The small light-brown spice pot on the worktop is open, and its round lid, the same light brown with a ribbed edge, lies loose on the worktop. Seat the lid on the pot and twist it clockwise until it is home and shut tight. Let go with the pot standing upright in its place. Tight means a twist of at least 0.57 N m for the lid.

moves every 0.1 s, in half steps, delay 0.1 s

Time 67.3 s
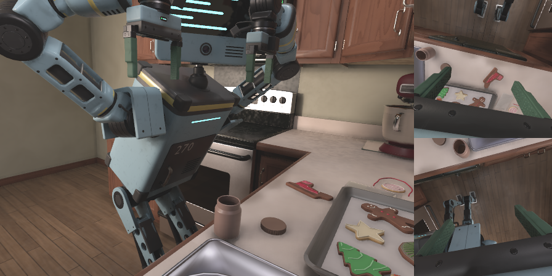C513 R472501392500600500442500419110e403480388 L538501443500600500558500581110e571483503

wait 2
L496502498500500502500
L493506493498500504500
L489512489497500506500
L484516484497502510500e502504498
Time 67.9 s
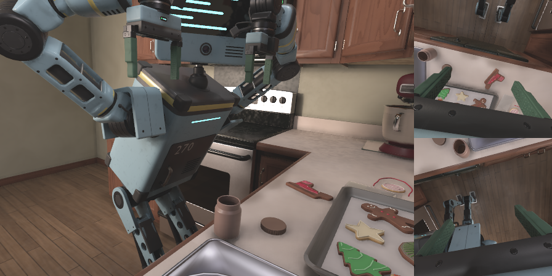C513 R472501392500600500442500419110e403480388 L537502442498600499558502581110e571483502

L478520480495502512500e502504498
L472522477493500513500e504508496
L466526474492500517500e507512495
L463530472494500521500e507512495
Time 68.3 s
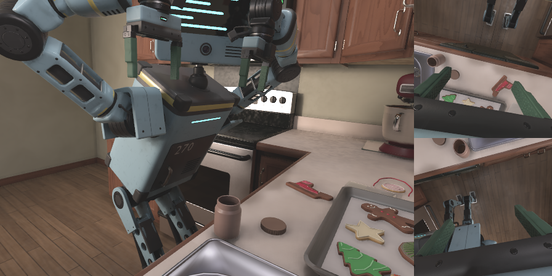C513 R472501392500600500442500419110e403480388 L531506438489599495558510581110e572484501

L459532468492500523500e509516493
L455530467491498525500e509518493
L449532467491498527500e509518493
L445532464491496531500e509520491
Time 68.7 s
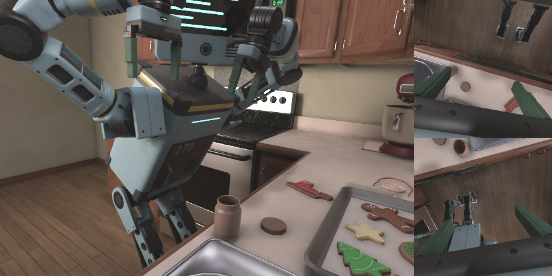C513 R472502392500600500442500419110e403480388 L522513431472595489555525580110e573488500

L443530464491494533500e511522491
L441528464492492535500e511524491
L441526464492490537500e511524491
L441524464492488539500e511526491
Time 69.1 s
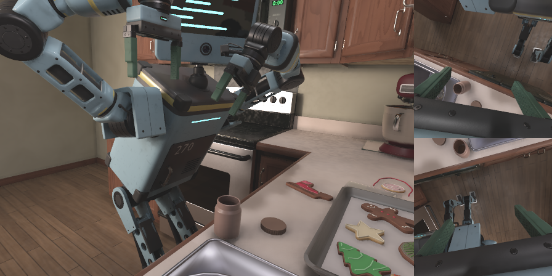C513 R472501392500600500442500419110e403480388 L510520423450585482542542580110e575492498

L441520464494486542500e509524491
L446518462496484542500e509526491
L450516463496480542500e511530491
L456514461497478544500e511534489
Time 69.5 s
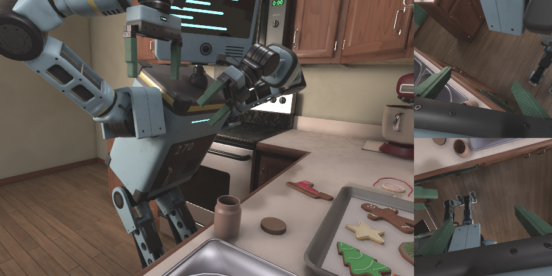C513 R472501392500600500442500419110e403480388 L498524415430566472519555582110e577497495

L464512462497476544500e511530493
L470514461500474542500e509532491
L478516461502472540500e509534491
L488516461504470541500e509532493
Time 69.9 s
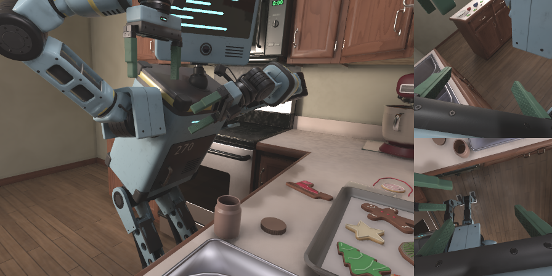C513 R472501392500600500442500419110e403480388 L490527406420542457486556581110e579504493

L498520462504466539500
L504524464504464535500
L512526465507464533500
L519532468509464533500
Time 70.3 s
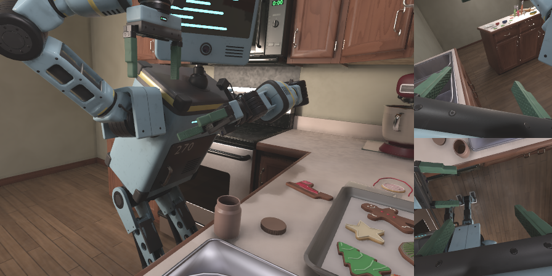C513 R472501392500600500442500419110e403480388 L490532398424521438451545575110e580510492

L525536470509464529500
L531542475509464525500e505530494
L534544479510464523500e506534497
L538548486510464521500e501528494
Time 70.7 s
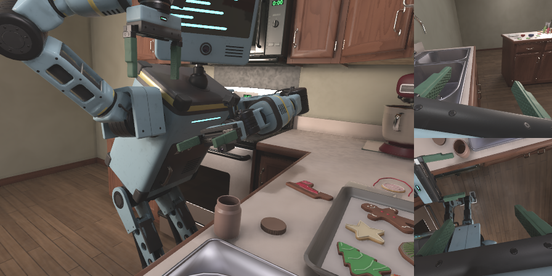C513 R472501392500600500442500419110e403480388 L496540392440512421425527561110e581517490

L537548490510466517500e499522494
L537548494510466515500e499522494
L536552500511468513500e499524494
L536546504509472511500
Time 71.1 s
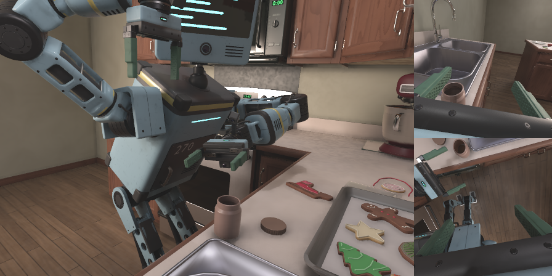C513 R472502392500600500442500419110e403480388 L504550391460512409410512541110e582523490

L536544506509474509500
L531542507509476507500
L527540509510478505500
L523534508508480505500
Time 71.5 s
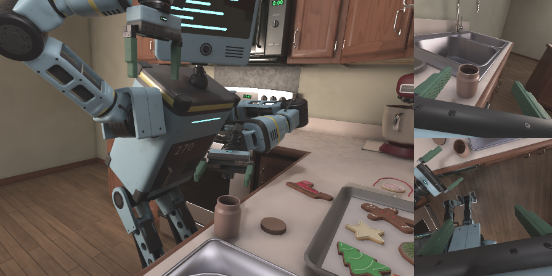C513 R472501392500600500442500419110e403480388 L511560392477516404403504524110e582527489

L521528508506484503500
L517524508506486503500e496502496
L513518507504490502500
L508512505502494500500
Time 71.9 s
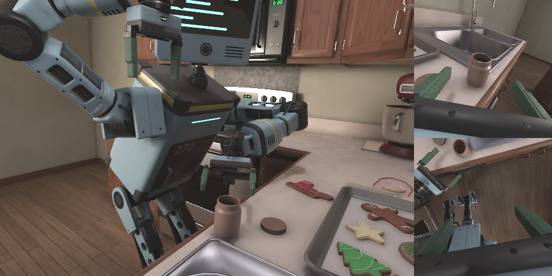C513 R472501392500600500442500419110e403480388 L515566394488520403401500512110e582529489

L506506503502496500500
L502502502
hold
hold
hold
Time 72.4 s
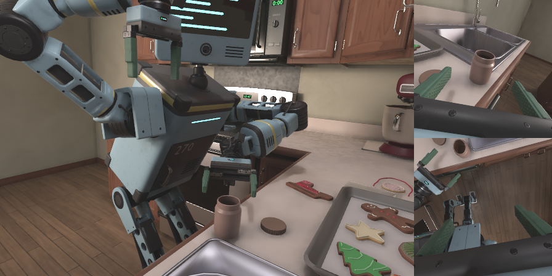C513 R472501392500600500442500419110e403480388 L516567395490521403400500510110e582530489

R506502499
R514502497500498500500
R527504495
R539506494500496500496
R553510491500494500500
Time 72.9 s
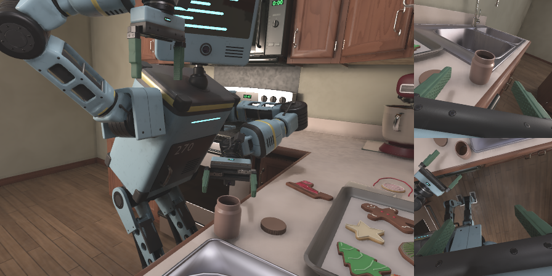C513 R475502392500600500442500418110e405479388 L516567395490521403401500510110e582530489

R565514491500494500496
R577518490500492500500
R585522491500490500497
R592528489500490498500
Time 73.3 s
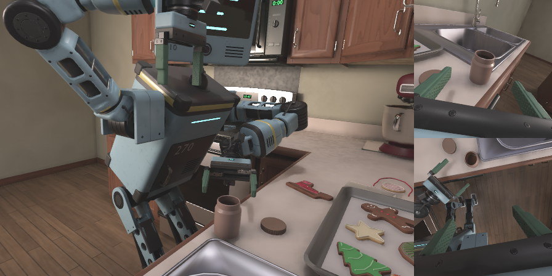C513 R488505390499600500446500416102e415473388 L516567395490521403400500510110e582530489

R592532487500490498497e577492480
R588538487498490498500e578508466
R584546489500490498497e578518464
R581552490500492500500e576530462
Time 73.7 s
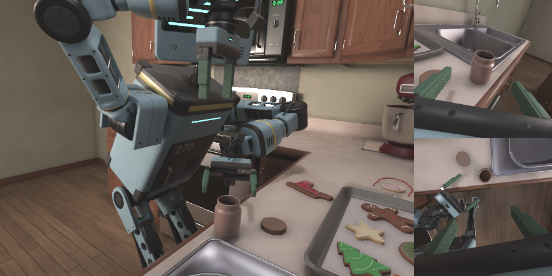C513 R508512387500600500453500412096e432471384 L516567395490521403400500510110e582530489

R579558492500492500496e579540458
R575564494500490498500e572544461
R567570493500490498497e563542470
R559578494500490498500e555546472
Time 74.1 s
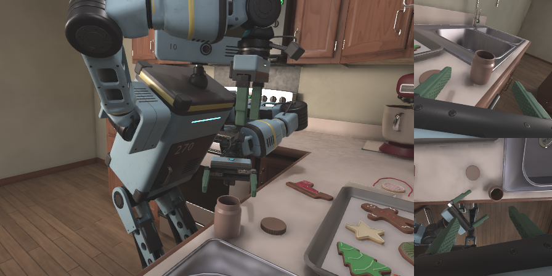C513 R525524386499600500459500409089e449479376 L516567395490521403400500510110e582530489

R551584493500490498497e549550473
R541588492500490498500e541548476
R533590495500490500497e537552476
R526590499500490500500e531550477
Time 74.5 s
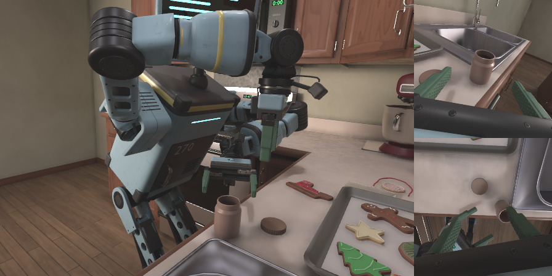C513 R536542384500600500466500406083e460489370 L516567395490521403401500510110e582530489

R522590500500492498500e526544483
R516582502498492498500e519536488
R510572501498492500496e515528492
R504556500500494500500
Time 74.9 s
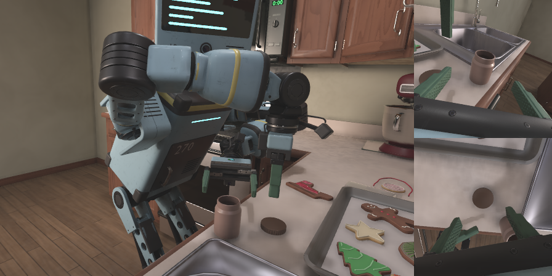C513 R541561384500600500473500404080e466498366 L516567394490521403400500510110e582530489

R502544500 L500500500
R502530498500498500500
R502516498500498500500
R500506498
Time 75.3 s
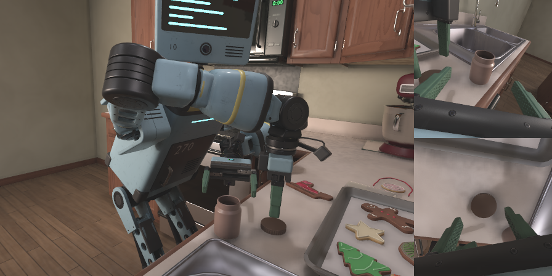C513 R542571384500600500476500403076e468502365 L516567394490521403401500510110e582530489

hold
hold
hold
R502508500500500500497e502512496
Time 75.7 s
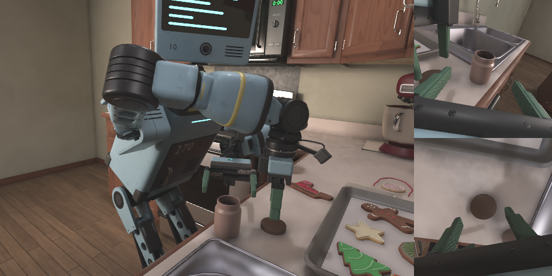C513 R542572384500600500476500403076e468502365 L516567394490521403401500510110e582530489

R502518500e503522492
R500528498
R500530498500500500495
R500530500
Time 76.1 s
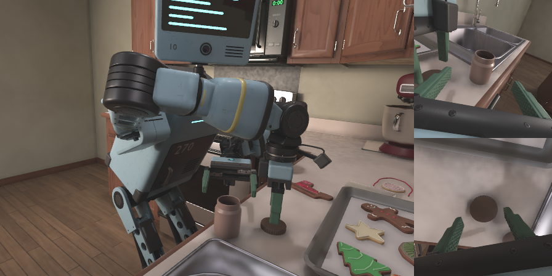C513 R542575384500600500476500403073e469506364 L516567394490521403401500510110e582530489

R502526500
R502522498
R502516498
R500510498
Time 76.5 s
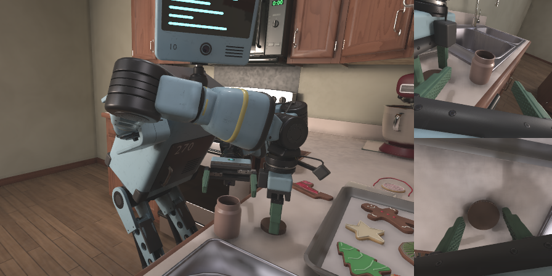C513 R542581384500600500476500403068e470508364 L516567395490521403401500510110e582530489

R500506500500500498497
hold
R500502500500500500500
hold
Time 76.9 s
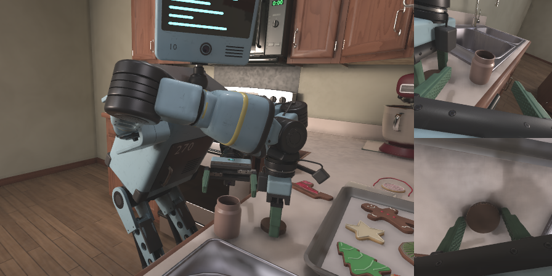C513 R542582383500600500476500403065e470508364 L516567394490521403401500510110e582530489

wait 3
R500498500500500500460
R500498500500500500460
R500500500500500500460
R500500500500500500490
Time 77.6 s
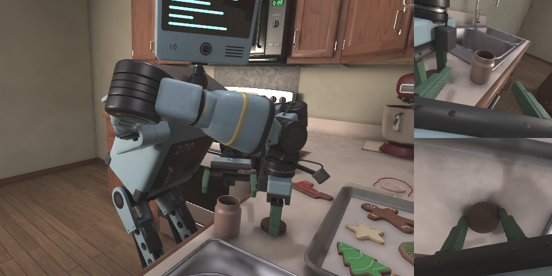C513 R542582383500600500476500403056e470508364 L516567395490521403401500510110e582530489

R500500500500500500490
R500500500500500500490
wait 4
R500496500
R500490500
R500480500
R500472500
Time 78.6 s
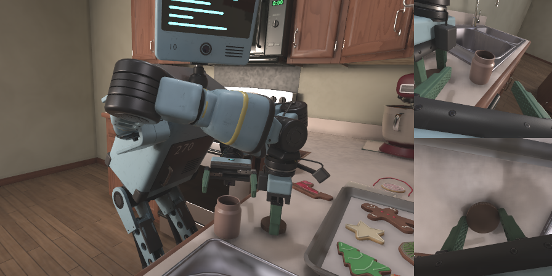C513 R542581383500600500476500403056e470508364 L516567394490521403401500510110e582530489

R496462500
R492454499
R488448497 L500500498
R485444494e480484500 L498502496500500500496
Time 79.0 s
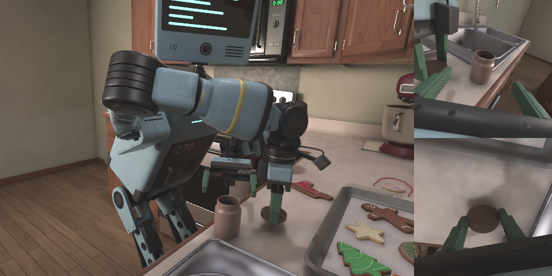C513 R542574383500600500476500403056e468504364 L516567395490521403401500510110e582530489

R479446494 L499504492
R471452491 L499504486500500500495
R461462490 L498506480
R451472489 L498506478500500500494
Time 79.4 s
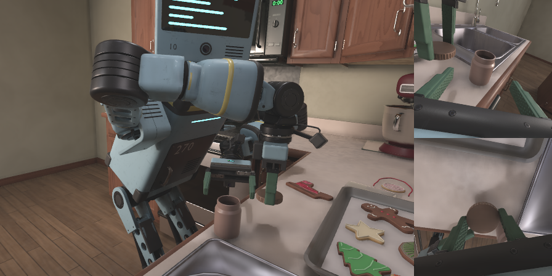C513 R537562382500600500476500403056e462501364 L516567393490521403401500510102e581530488

R445484486 L499508474
R443490486 L497508472500500500495
R447498488 L497510470
R451502491 L499510472500500500494
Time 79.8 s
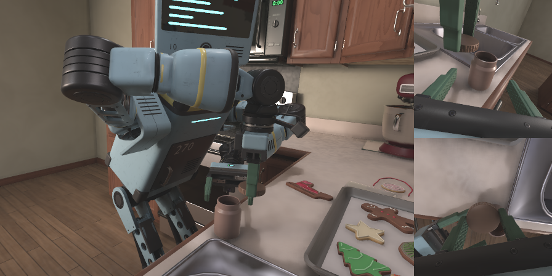C513 R526558379501600500476500403056e450500362 L516569387490521403401500510091e579532485

R459504492 L499510472
R469502493 L499510470500500500495
R478502496 L497510470
R488502497 L497508472500500500495
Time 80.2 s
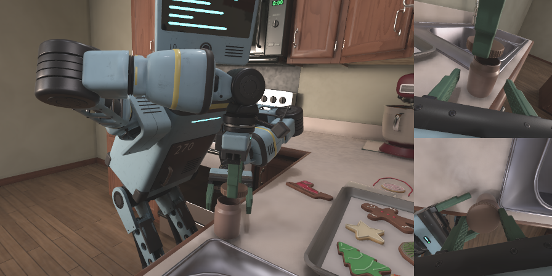C513 R517558377500600500476500403056e441502361 L515571381490521403401500510080e576534482

R494500499 L497508476
R498500500 L496508477
L498508480
L498506484500500500497
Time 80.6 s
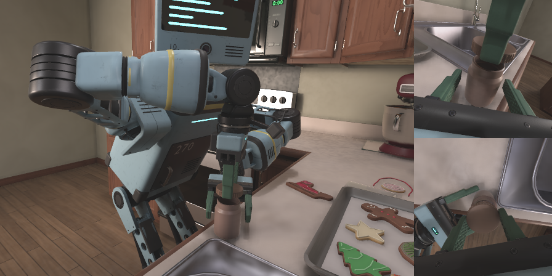C513 R515558377500600500476500403056e439503361 L515573375490521403401500510075e573536479

L501504490
L500500496
hold
L498500500
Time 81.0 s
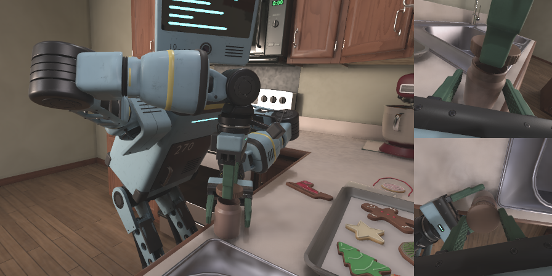C513 R515559377500600500476500403056e439503361 L514574372490521403401500510072e571537478

hold
hold
L500500500500500500492
hold
hold
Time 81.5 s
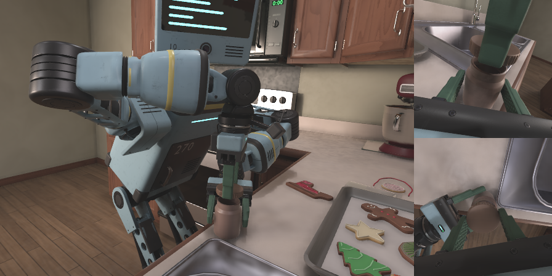C513 R515559377500600500476500403056e440503361 L514574372490521403401500510064e571537478

hold
L500500500500500500493
hold
L500500500500500500460
L500500500500500500460
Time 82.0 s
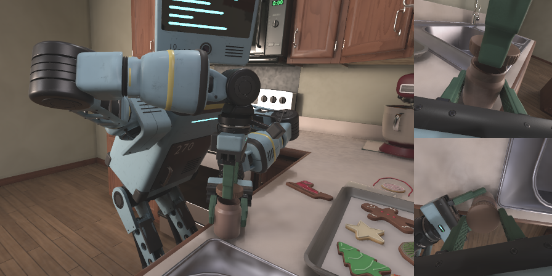C513 R515559377500600500476500403056e440503361 L514574372490521403401500510057e571537478

L500500500500500500490
L500500500500500500490
L500500500500500500490
hold
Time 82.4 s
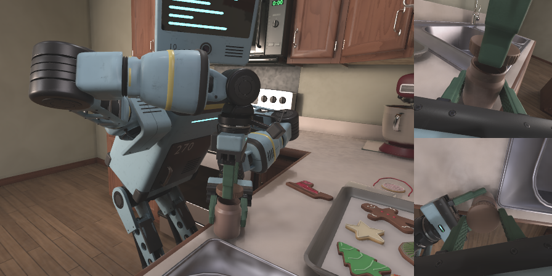C513 R515559377500600500476500403056e440503361 L514574372490521403401500510056e571537478

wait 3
R500502500
R500506498
R498510498e498512496
R498510496
R500510496
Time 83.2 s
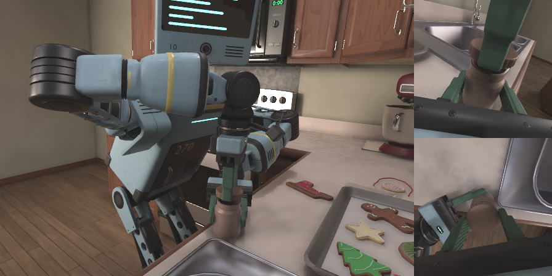C513 R515560377500600500476500403056e439504361 L514574372490521403401500510056e571537478

R502510498
R502510500
R500508500
R500506500
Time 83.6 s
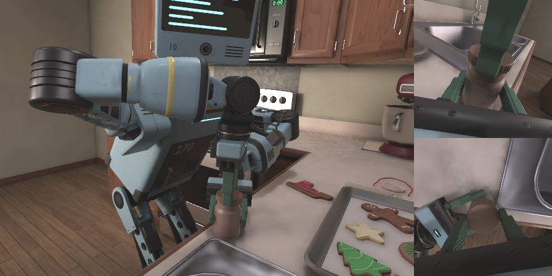C513 R515562376500600500476500403056e440505360 L514574372490521403401500510056e571537478

R500506500
R500506500
hold
R500504500
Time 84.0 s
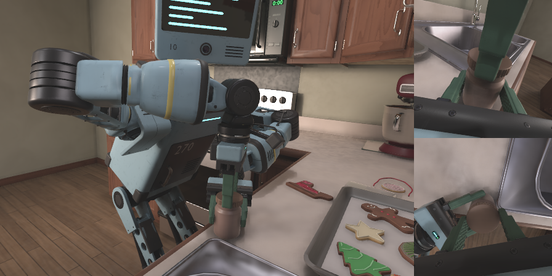C513 R515563376500600500476500403056e440505360 L514574372490521403401500510056e571537478

R500504502
R500504502
R500504500 L500500500
R500504500
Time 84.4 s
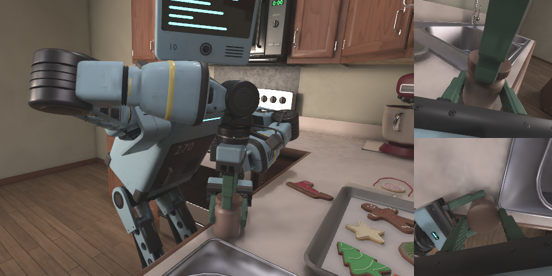C513 R515564376500600500476500403056e440506360 L514574372490521403401500510056e571537478

R500504500
hold
R500500500
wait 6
R500502500500512500500
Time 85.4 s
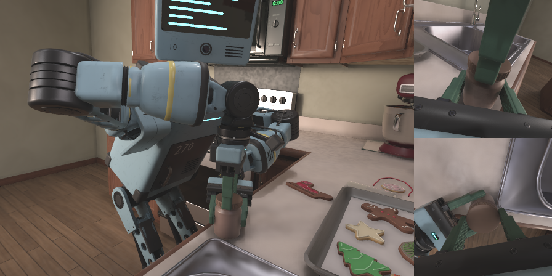C513 R515564376500600500476500403056e440506360 L514574372490521403401500510056e571537478

R500504500500526500500
R500506500500540500500
R500506500500554500500
R500506500500564500500
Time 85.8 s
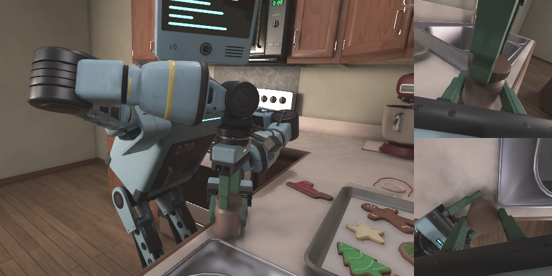C513 R515564376500600500455500411055e440505360 L514574372490521403401500510056e571537478

R500504500500570500500
R500504500500572500500
R500504500500574500500
R502506500500574500500
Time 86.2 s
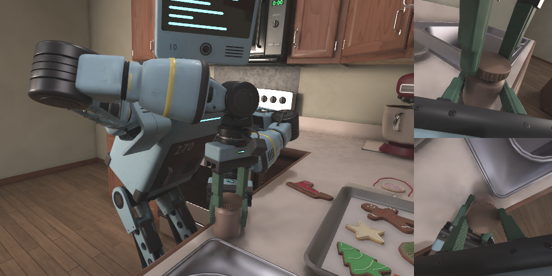C513 R515564376500600500417500444055e440503361 L514574372490520403401500510056e571537478

R502504500500574500500
R502504500500574500500
R502504500500574498500
R502506500500574498500
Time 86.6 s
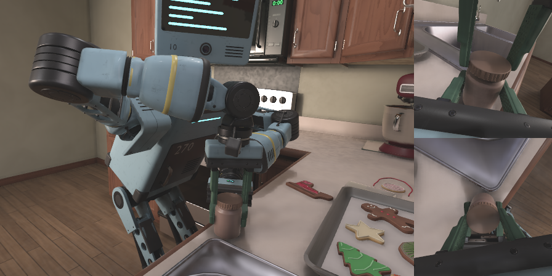C513 R515564376500600500400499495055e440500362 L514574372490520403401500510056e571537478

R502504500500574498500
R502504500500572500500
R502504500500572500500
R502504500500574498500
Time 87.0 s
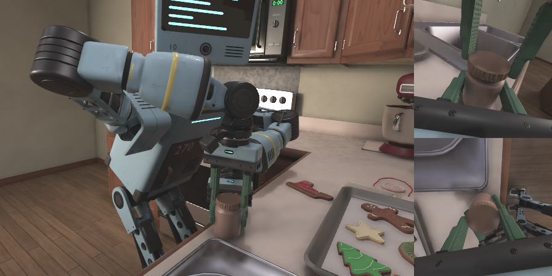C513 R515564376499600500411499546055e440497364 L514574372490520403401500510056e571537478

R502504500500574498500
R502504500500574498500
R502504500500574500500
R502504500500574500500
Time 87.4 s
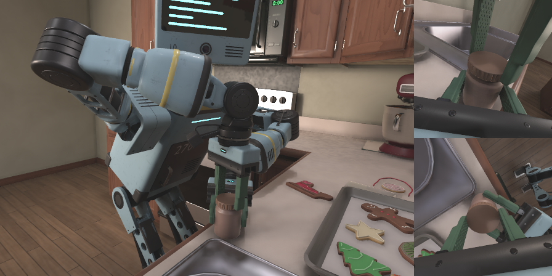C513 R515565376500600500448500586055e440494365 L514574372490521403401500510056e571537478

R502504500500574498500
R502504500500574498500
R502504500500574500500
R504504500500574500500
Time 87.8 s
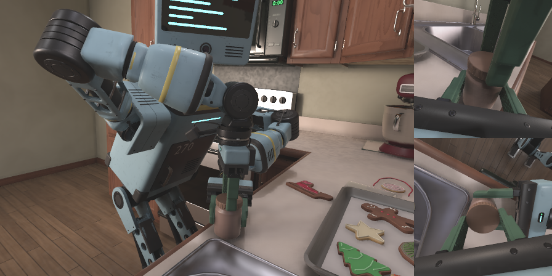C513 R515565376500600500500500600055e441490367 L514574372490521403401500510056e571537478

R502506498500574498500
R502504498498574498500
R502504498498574500500
R502504498500574500500
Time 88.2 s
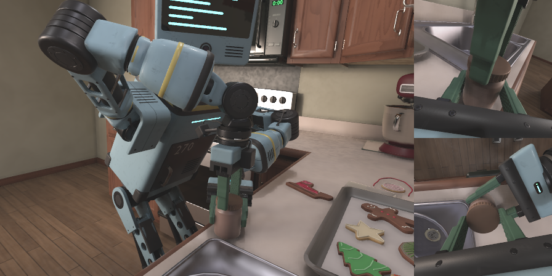C513 R515565376500600500551500586055e442486370 L514574372490521403401500510056e571537478

R502504498500572498500
R502504498498574500500
R502504498498572500500
R502504498500564500500
